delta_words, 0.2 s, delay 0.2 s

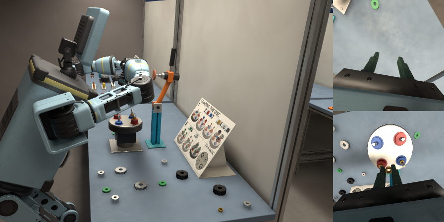R -163 470 1470, 0 100 -1, -33 0 94, 17. L -229 526 1788, 0 100 0, -70 0 72, 52. Base. Camera 719, 2 32 95, 100 -6 0

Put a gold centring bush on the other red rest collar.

R left 4 down 1 away 13 tipaway 0 close 17 L right 0 B500500500
